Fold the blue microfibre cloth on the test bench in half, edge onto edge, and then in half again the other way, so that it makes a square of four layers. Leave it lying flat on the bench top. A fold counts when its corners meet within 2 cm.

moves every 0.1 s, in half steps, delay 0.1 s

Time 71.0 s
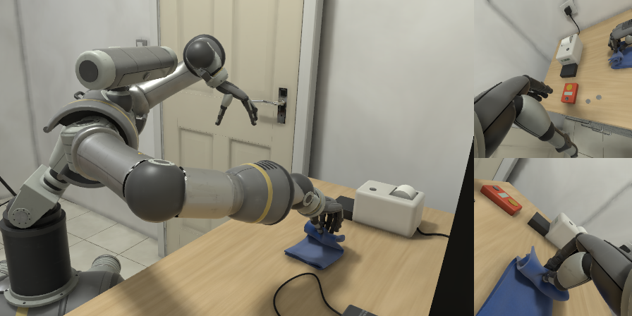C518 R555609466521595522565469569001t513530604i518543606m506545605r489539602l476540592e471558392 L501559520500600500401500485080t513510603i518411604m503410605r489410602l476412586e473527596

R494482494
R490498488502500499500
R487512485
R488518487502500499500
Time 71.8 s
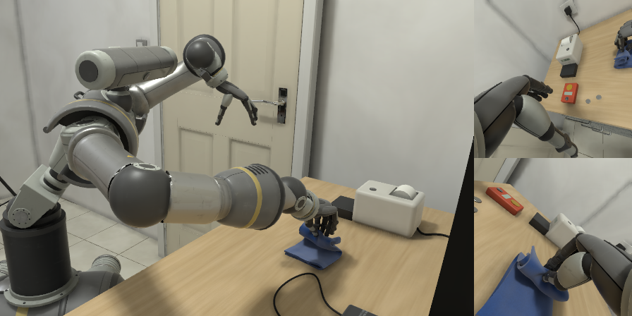C518 R551610462522595523565468569001t513530604i518543606m506545606r489539602l476540592e467559389 L501559520500600500401500485080t513510603i518411604m503410605r489410602l476412586e473527596

hold
R500502500
R496514495502500499500
R491526490
R488528489502500499500
R491522490
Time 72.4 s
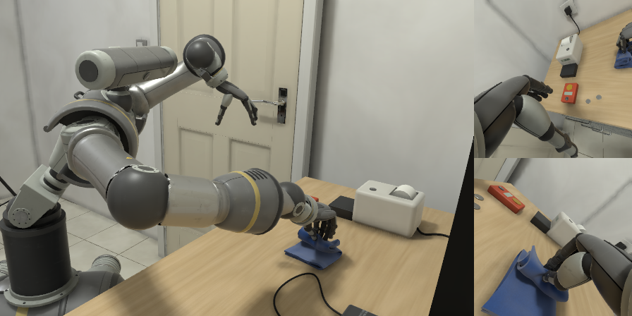C518 R550613461523594524565467568001t513530604i518543606m506545606r489539602l476540592e466560388 L501559520500600500401500485080t513510603i518411604m503410605r489410602l476412586e473527596

R494512494501500497500
hold
R500502500
hold
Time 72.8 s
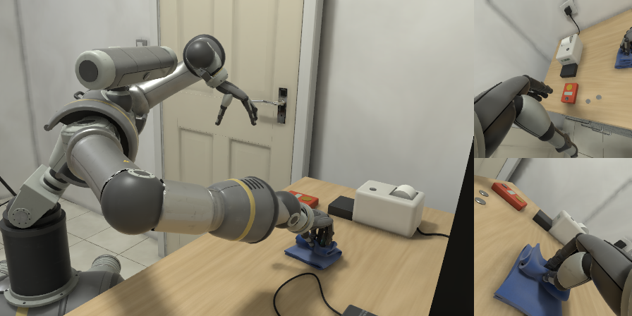C518 R549615459524594525565465568001t513530604i518543606m506545606r489539602l476540592e464561387 L501559520500600500401500485080t513510603i518411604m503410605r489410602l476412586e473527596

hold
R503502503
R507502508
hold
hold
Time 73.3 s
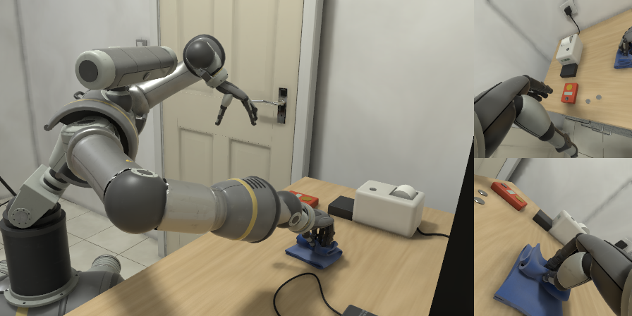C518 R549615460524594525565465568001t513530604i518543606m506545606r489539602l476540592e465561388 L501559520500600500401500485080t513510603i518411604m503410605r489410602l476412586e473527596

hold
R503490503
R506482506499498503500
R509480510
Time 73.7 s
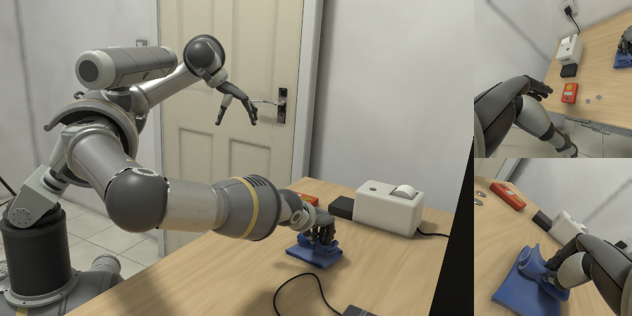C518 R550614461524594525565466568001t513530604i518543606m506545606r489539602l476540592e465561388 L501559520500600500401500485080t513510603i518411604m503410605r489410602l476412586e473527596

R512482511
R512486513
R512490513498500501500
R509494508
